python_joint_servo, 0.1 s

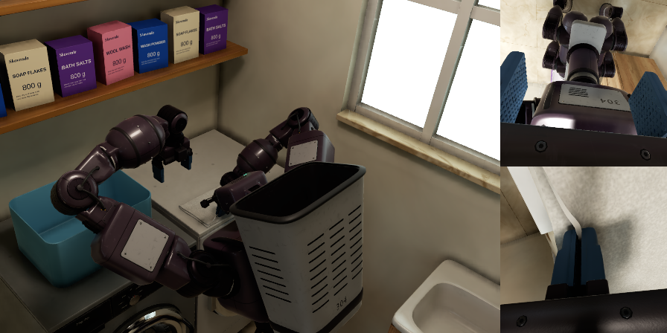R joints 122 79 -122 133 -118 53 -1, 555 -250 29, 27 -1 -96, 96 -2 27, 2. L joints 147 66 -74 117 134 -98 88, 453 77 430, 0 0 -100, 0 -100 0, 94. Torso joints 149. Camera -544 894 1315, 54 -63 -56, -73 -68 7
right.servo_j([2.127, 1.383, -2.127, 2.319, -2.056, 0.922, -0.016])
right.gripper.move(0.002)
left.servo_j([2.567, 1.154, -1.288, 2.034, 2.345, -1.713, 1.531])
left.gripper.move(0.094)
torso.move(0.149)

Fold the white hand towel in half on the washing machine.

right.servo_j([2.125, 1.383, -2.127, 2.320, -2.061, 0.922, -0.014])
right.gripper.move(0.040)
